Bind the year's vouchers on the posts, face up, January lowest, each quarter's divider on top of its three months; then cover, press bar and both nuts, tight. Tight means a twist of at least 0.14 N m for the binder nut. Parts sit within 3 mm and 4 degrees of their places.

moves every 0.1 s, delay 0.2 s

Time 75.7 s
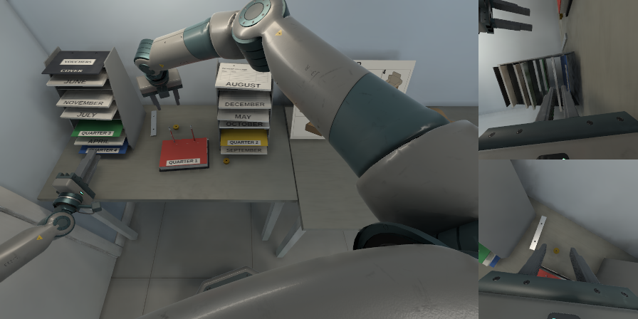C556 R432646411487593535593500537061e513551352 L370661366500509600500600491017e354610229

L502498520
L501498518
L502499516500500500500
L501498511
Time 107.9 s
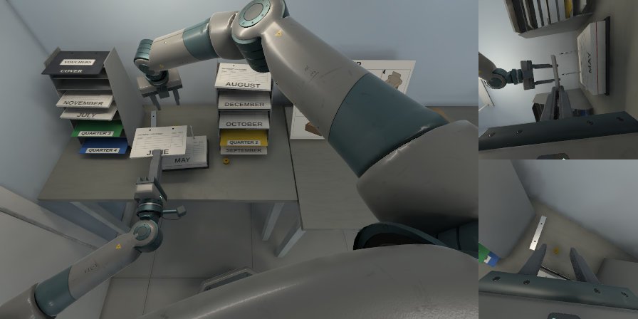C556 R432646411487593535593500537061e512551352 L437645357491500600500600500006e379635235

L528503517
L517501511
L508500504
hold
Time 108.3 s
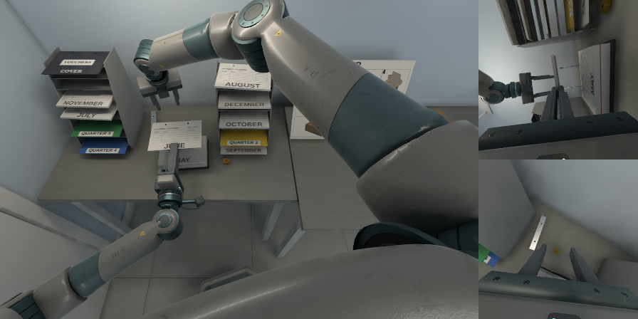C556 R432646411487593535593500537061e512552352 L447647364491500600500600500006e388639242

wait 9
L500499499
hold
hold
hold
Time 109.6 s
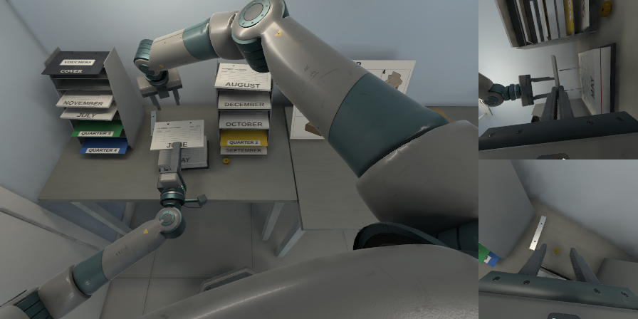C556 R432646411487593535593500537061e512552352 L448647364492500600500600500006e388639243

hold
L501500499
L500500498501499500500
L500501498
L500502498
L500504498
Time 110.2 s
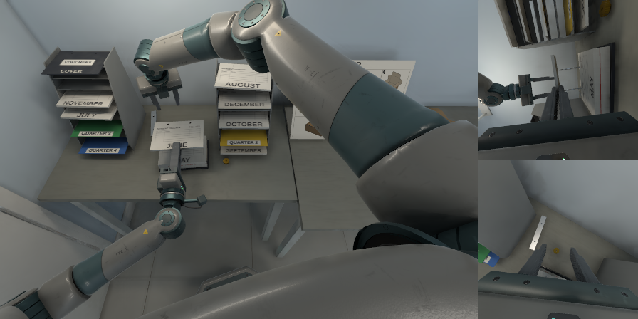C556 R432646411487593535593500537061e512552352 L448647364491500600500600500006e388639243

L501505499
L501506499e500499503
L501506499
L501505499
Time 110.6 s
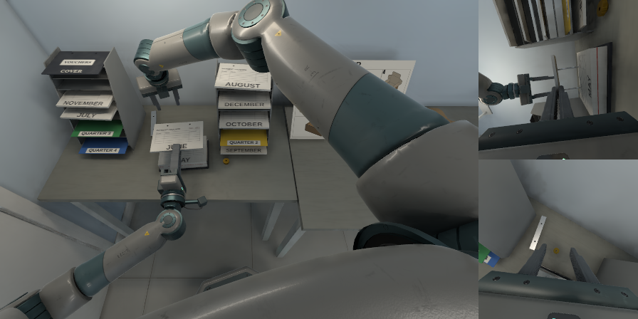C556 R432646411487593535593500537061e512552352 L447649364491500600500600500006e389640242

L501504500
L501503500
hold
hold
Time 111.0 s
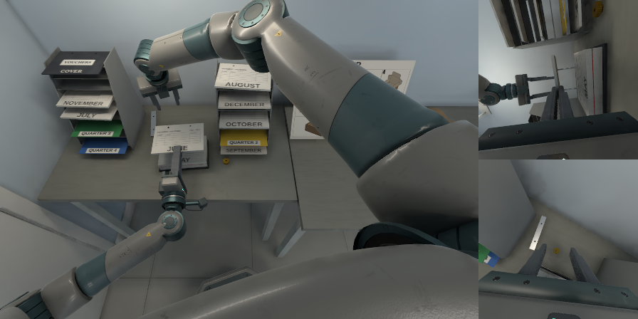C556 R432646411487593535593500537061e512552352 L447651363491500600500600500006e389640242

hold
L501504499500500500508
L501510499500500500514
L501514499500500500503
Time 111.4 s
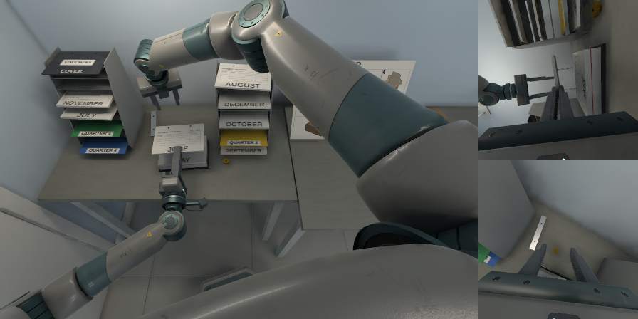C556 R432646411487593535593500537061e512552352 L447652364491500600500600500006e389640242

L501515499500500500491
L501515499498500500500
L501516499495500500500
L500516498492500500500
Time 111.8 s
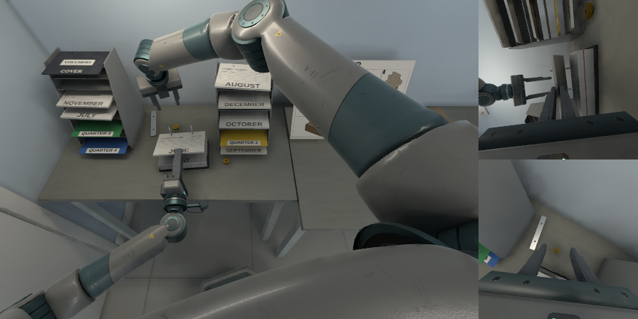C556 R432646411487593535593500537061e512552352 L447656363491500600500600500011e391641241

L500515497491500499500
L500510498
L501505499497500500506
hold
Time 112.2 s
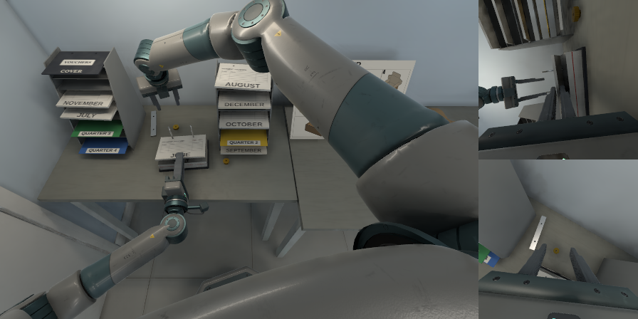C556 R432646411487593535593500537061e512552352 L447662363491508599501600492011e391641241

L501499499500500500497
hold
hold
hold
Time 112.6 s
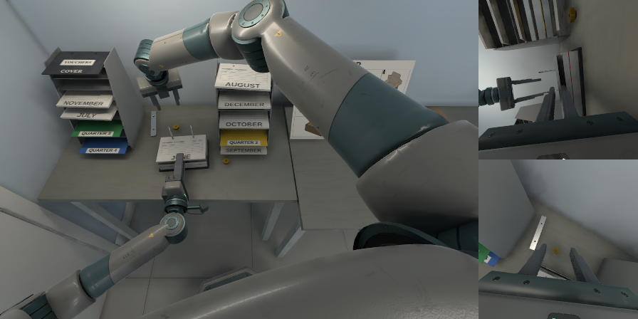C556 R432646411487593535593500537061e512552352 L447664363491510599501599490014e391641241

hold
L502498494
L502498489
L502499485500500500504
L502499484e496499493
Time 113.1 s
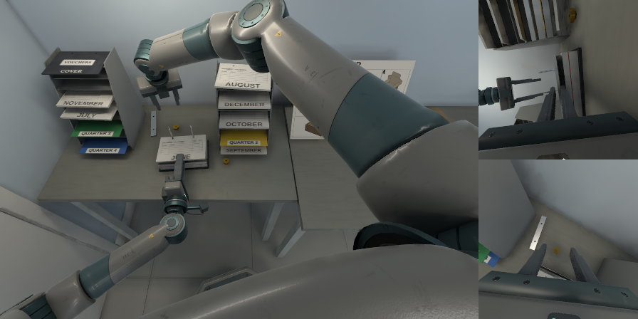C556 R432646411487593535593500537061e512552352 L447664363491510599501599490014e391641241

L503500483
L503500484
L502500489
L501499494
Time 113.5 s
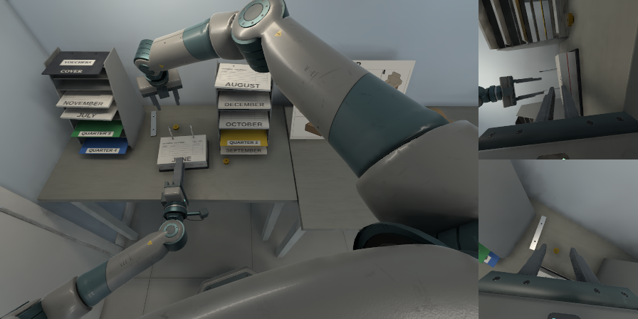C556 R432646411487593535593500537061e512552352 L448664357491510599501599490018e389641237

L501498498500500501503
hold
hold
L501499500500500500495
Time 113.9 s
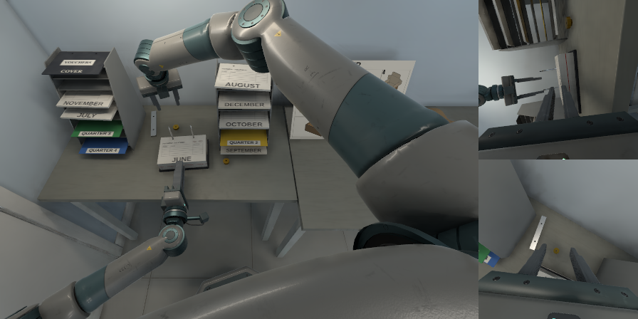C556 R432646411487593535593500537061e512552352 L448664355491510599501599490018e389642236

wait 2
L521499500500501500505
L542498502500502500500
L558498503501503500500e538516517
L561497504501503500500
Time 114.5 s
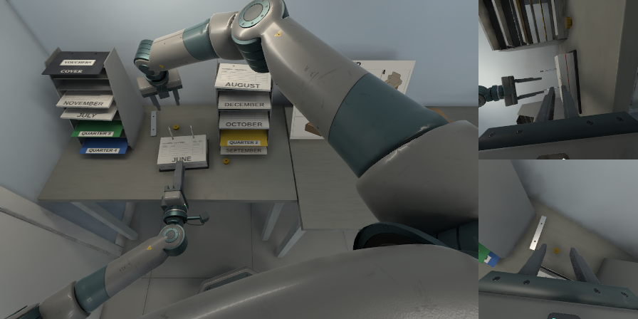C556 R432646411487593535593499537061e512552352 L449664355491510599501599490016e390642236

L561498503
L561497503500503500500e543511518
L561497503500503500503
L560497504501503500500
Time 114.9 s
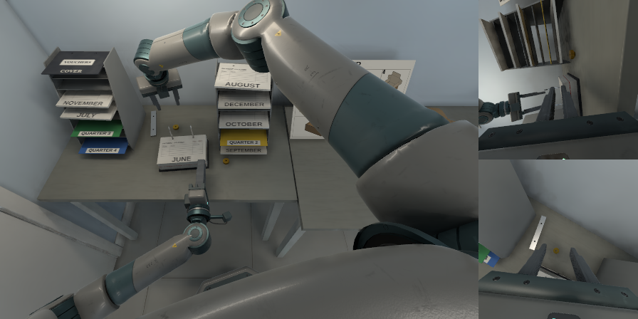C556 R432646411487593535593500537061e512552352 L469663356494510599501600490016e404647241

L559497504500503500494e544506517
L556497505500503500500
L546496510500503500500
L535497516
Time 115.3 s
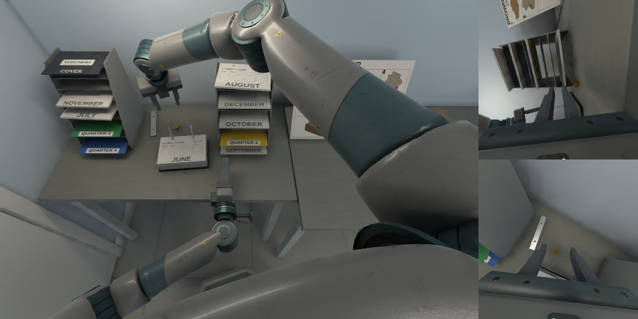C556 R432646411487593535593500537061e512552352 L490662357497509600500600491015e420651246

L520498525
L509499530500501500500e512491525
L502499529
L500499525
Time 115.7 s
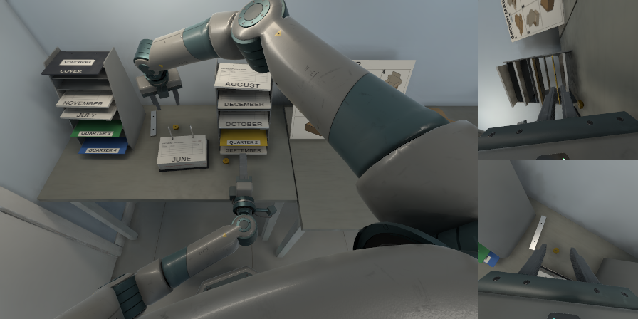C556 R432646411486593535593500537061e512552352 L504661363500509600500600491013e431650252

L501498521
L500499518
L500499517
L500499516
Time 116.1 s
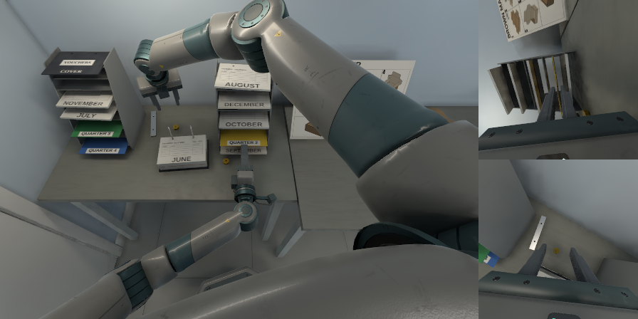C556 R432646411486593535593500537061e512552352 L505662373500509600500600491013e434647260

L500499511
hold
L500499500
hold
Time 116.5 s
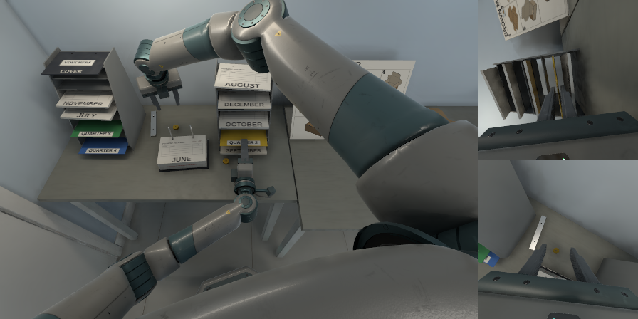C556 R432646411486593535593500537061e512552352 L505662379500509600500600491013e435646263

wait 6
L500499499500500500487
hold
hold
hold
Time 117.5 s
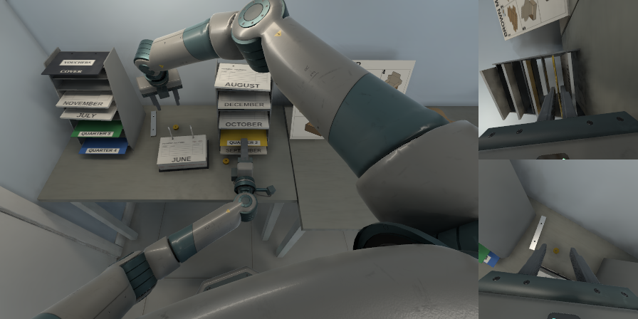C556 R432646411486593535593500537061e512552352 L505661379500509600500600491003e435646263

hold
hold
L499502493
L499500487
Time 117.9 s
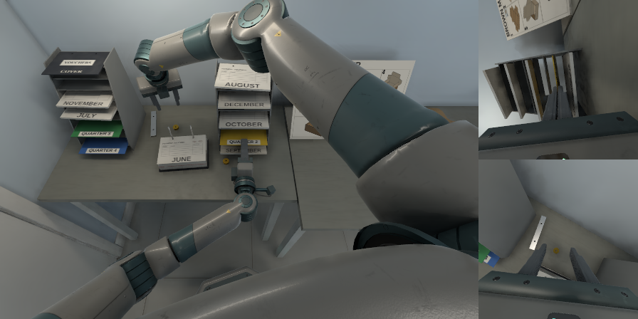C556 R432646411486593535593500537061e512552352 L505661379500507600500600493001e435646263

L500499476
L501498468e491507484
L501498459
L501498455
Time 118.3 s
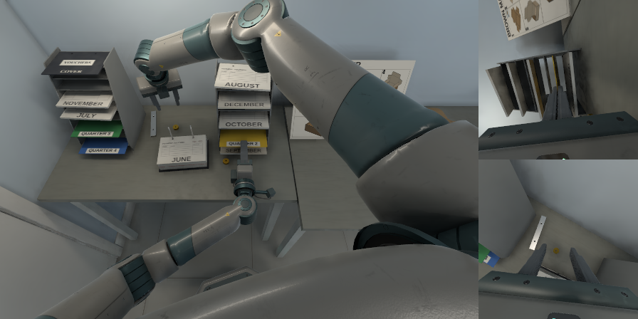C556 R432646411486593535593500537061e512552352 L504660374501507600500600493001e433648259

L501498451
L500497451
L497496453e489507472
L491494458500499500500
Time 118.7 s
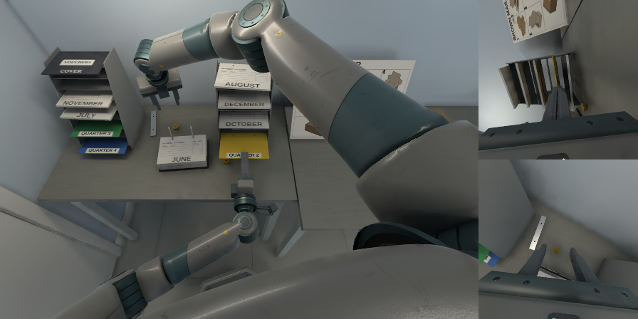C556 R432646411486593535593500537061e512552352 L505659361501508600500600492001e431651252

L476491471502498500500
L460487484503497500500
L448485493504497500500e458494489
L443484497504497500500
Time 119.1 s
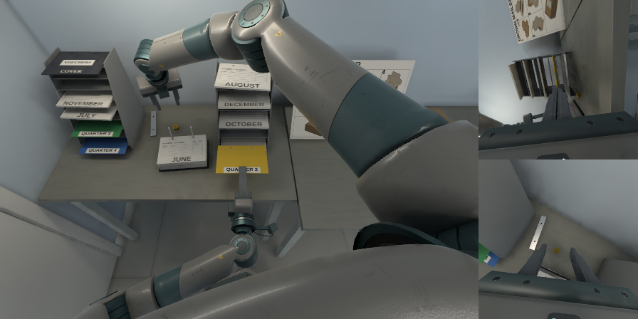C556 R432646411486593535593500537061e512552352 L499657346499508600500600492001e422653240

L441483498504496501500
L441483500504496501500e456488492
L444485504504496500500
L448487509504496500500
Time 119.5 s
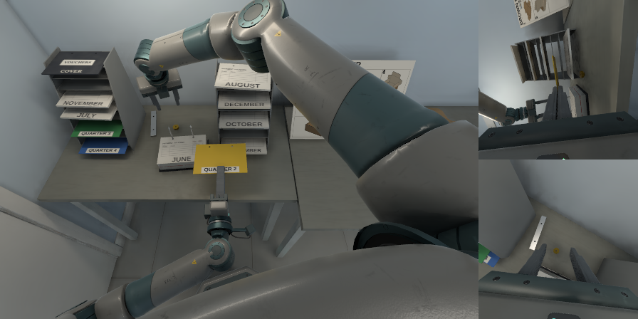C556 R432646411486593535593500537061e512552352 L482653345496505600500600495001e410650237

L456491515
L463493520e474485509
L468496525
L471498529
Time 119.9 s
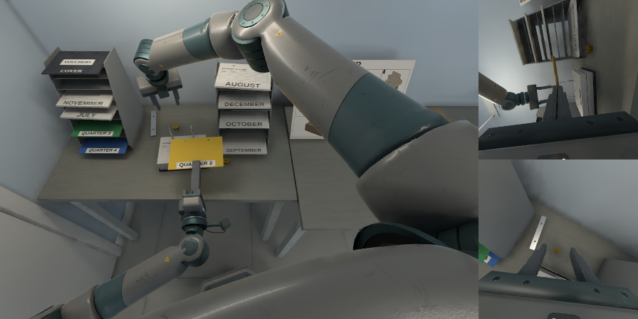C556 R432646411487593535593500537061e512551352 L462648348492501600500600499001e395644236

L473500532
L475500531
L481499524e490491515
L490499514
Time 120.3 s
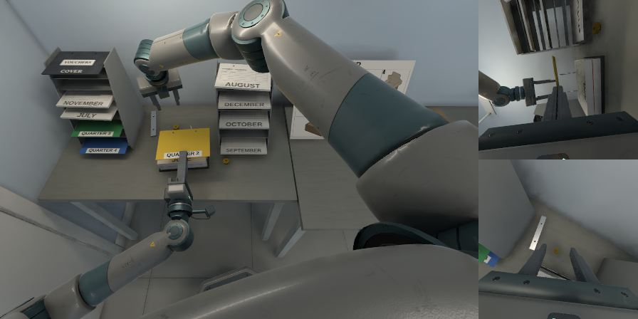C556 R432646411487593535593500537061e512552352 L453648357492500600500600500001e391641240

hold
L500499501
hold
hold
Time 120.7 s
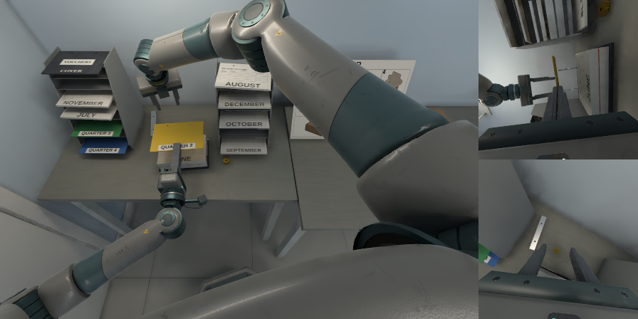C556 R432646411487593535593500537061e512551352 L448648364492500600500600500001e388639244

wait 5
L502498499
hold
hold
hold
L501500500
L501502501
L501503501
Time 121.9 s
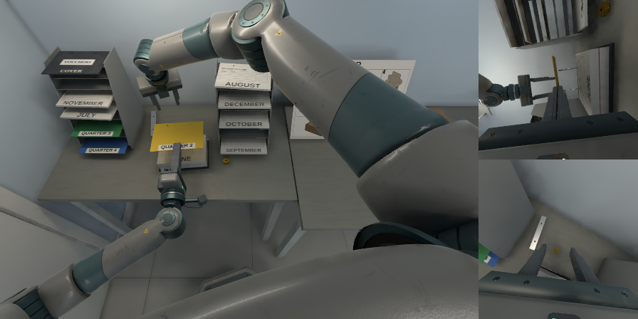C556 R432646411487593535593500537061e512551352 L448648364491500600500600500001e388639244

L501504500
L501505499
L501505499
L501505499
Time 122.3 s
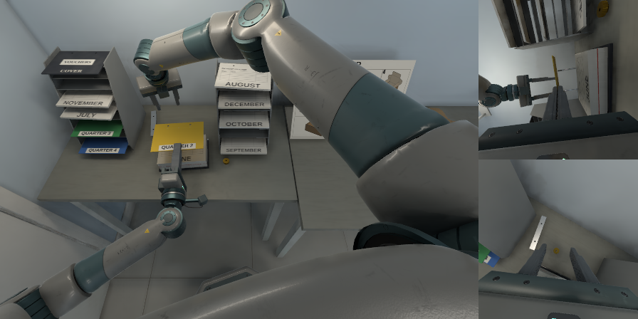C556 R432646411487593535593500537061e512551352 L448649365492500600500600500001e388639244

L501504499
L501503499
hold
hold
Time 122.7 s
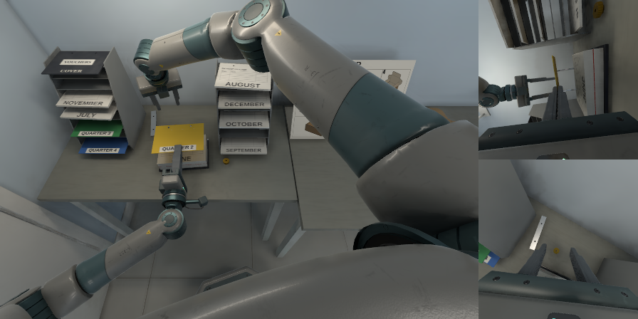C556 R432646411487593535593500537061e512551352 L448651364491500600500600500001e389640243

hold
L501504499
L501509499501500500514
L501513499501500500506
L501514500500500500492
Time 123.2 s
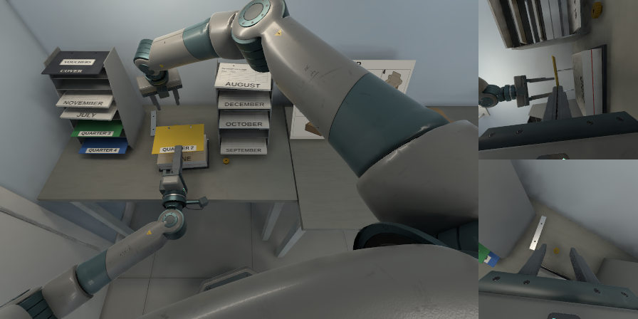C556 R432646411487593535593500537061e512551352 L448652364491500600500600500003e390640243

L500514500
L500515501498500500503
L500516501496500500500e501499503
L501514498493500500500
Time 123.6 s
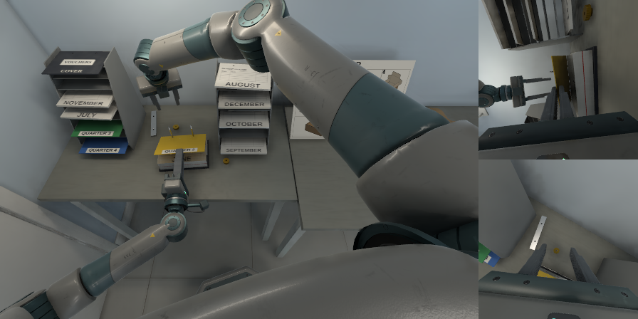C556 R432646411487593535593499537061e512551352 L448657364491500600500600500006e391641242

L501509497
hold
L501501499499500500500
hold
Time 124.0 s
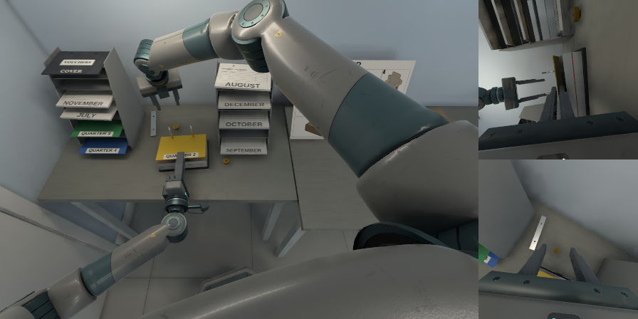C556 R432646411487593535593500537061e512552352 L448662364491506599500600494008e391641242

hold
L501499494
L502499488500500500505
L502499484
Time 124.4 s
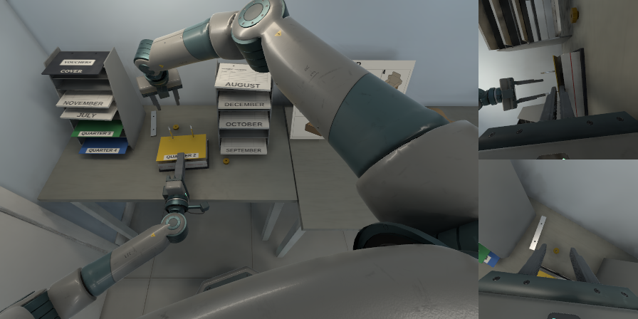C556 R432646411487593535593500537061e512552352 L448663364491507599500600493008e391641242

L503500482
L503500482
L503500483
L502499489
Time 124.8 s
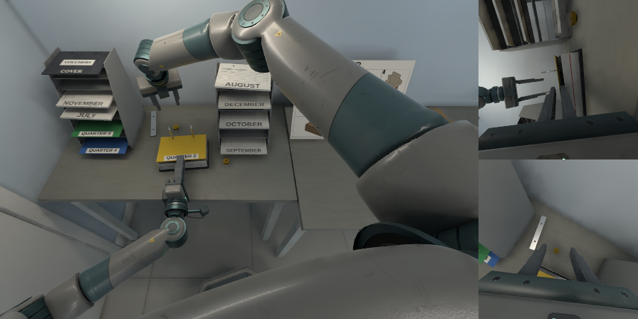C556 R432646411487593535593500537061e512552352 L448662360491507599501600493012e390641239

L501498495500500500503
L500498499500500500503
L500499499500500500495
hold
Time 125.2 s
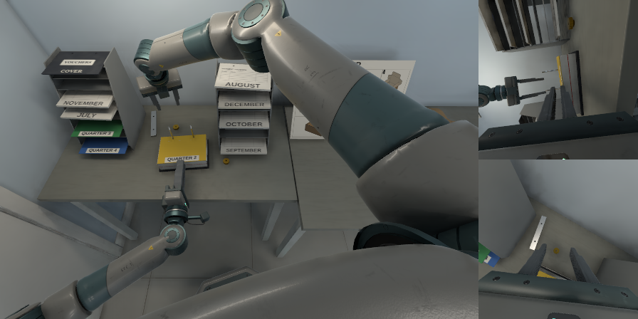C556 R432646411487593535593500537061e512552352 L449663356492507599501600493016e390642236

L501499499
hold
hold
L481492503501501500500e482489502
L461486506501502500505
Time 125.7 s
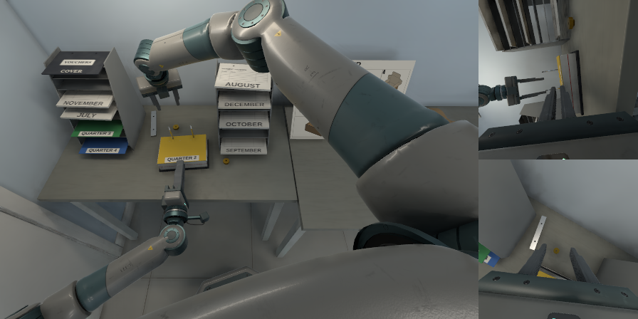C556 R432646411487593535593500537061e512552352 L449662355492507599501600493011e389642236

L444480508502502500500
L442480508502503500500
L442479508502503500497e456466493
L442479509501503501500
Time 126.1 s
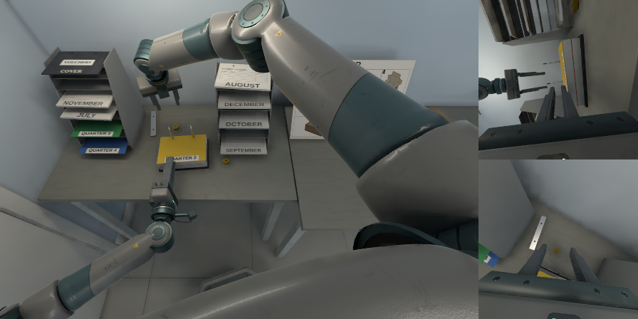C556 R432646411487593535593500537061e512552352 L438659357493506600501600494016e380636235

L443479509501503501500
L442479508501503500500
L441478508502503500500
L441479507502503500500e471467490
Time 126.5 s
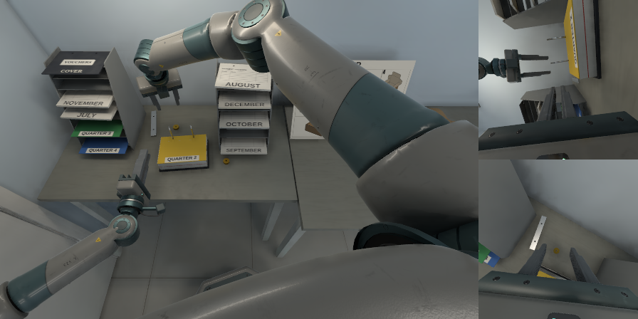C556 R432646411487593535593500537061e512552352 L417652361497504600500600496013e366624232

L442479507502503500505
L443480507501503500503
L443480508501503500500
L444479509501503501500
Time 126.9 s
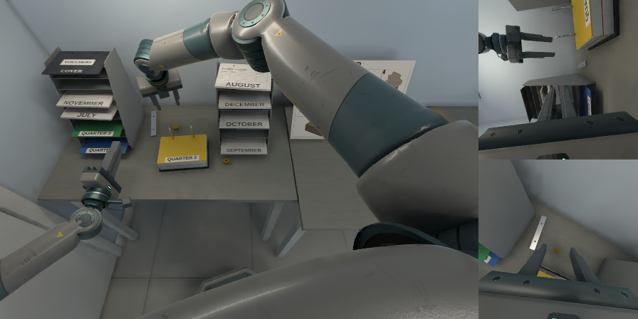C556 R432646411487593535593499537061e513551352 L396645364501502600500600498017e355613228

L450481513502502501500
L459485517501502500500e493487509
L474489524
L486493529
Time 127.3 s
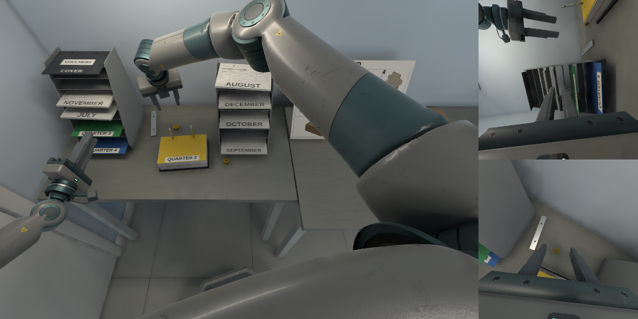C556 R432646411487593535593499537061e513551352 L376638367504501600500600499016e350605225

L497496530
L501497528
L503499524
L502499521
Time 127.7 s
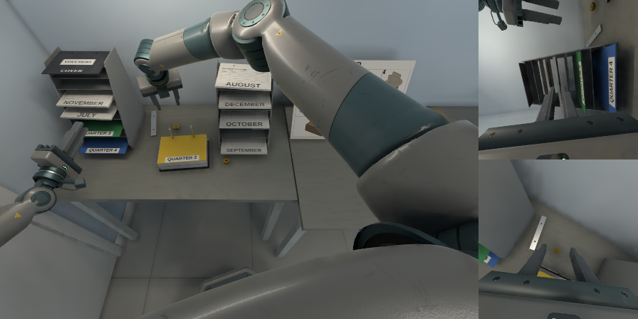C556 R432646411487593535593500537061e513551352 L369636377506500600500600500016e350604232

L502499519
L502498517
L502498512
hold
